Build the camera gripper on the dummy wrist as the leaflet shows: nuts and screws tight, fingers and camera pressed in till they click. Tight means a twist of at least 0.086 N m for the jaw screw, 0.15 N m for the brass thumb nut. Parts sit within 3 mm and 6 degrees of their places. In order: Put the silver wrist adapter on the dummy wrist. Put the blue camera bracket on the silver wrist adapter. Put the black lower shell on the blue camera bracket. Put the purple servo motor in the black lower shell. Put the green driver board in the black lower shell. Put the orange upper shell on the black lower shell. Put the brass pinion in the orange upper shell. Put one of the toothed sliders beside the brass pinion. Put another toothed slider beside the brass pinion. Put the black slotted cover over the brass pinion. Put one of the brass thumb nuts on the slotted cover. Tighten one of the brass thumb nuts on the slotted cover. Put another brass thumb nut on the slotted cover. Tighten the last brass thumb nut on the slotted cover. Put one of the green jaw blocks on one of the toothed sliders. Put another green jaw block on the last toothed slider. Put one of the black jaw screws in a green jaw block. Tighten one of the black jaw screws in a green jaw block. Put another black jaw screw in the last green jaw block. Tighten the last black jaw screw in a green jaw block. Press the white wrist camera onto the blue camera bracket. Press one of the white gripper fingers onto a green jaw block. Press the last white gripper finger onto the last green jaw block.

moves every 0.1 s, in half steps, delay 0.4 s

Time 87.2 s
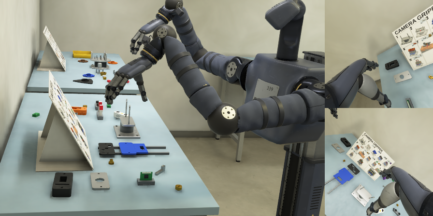C516 R490572710500600500409500460096t515488623i521606624m504606625r487607622l472604602e546582761 L479592589500600500592500540096t515512623i521394624m504394625r487393622l472396602e551594560

hold
R500494500 L500494500
R500482500e500482500 L500482500e500482500
R502464499e500466500 L500464500e500466500
R502452499e503452501 L502450499e500454500
R502452499e503452501 L502452499e498456501
R500460500e500460500 L502460499e500462500
R500464500e500464500 L500466500e502466499
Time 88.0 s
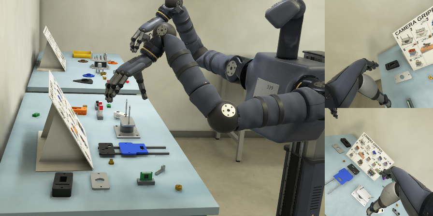C516 R490569710500600500409500460096t515488623i521606624m504606625r487607622l472604602e546580761 L479589589500600500591500540096t515512623i521394624m504394625r487393622l472396602e551592560

R500462500e500462500 L500462500e500462500
R502464499e500466500 L500464500e500464500
R502474499e497478499 L500474500e502472499
Re497492499 Le503486497
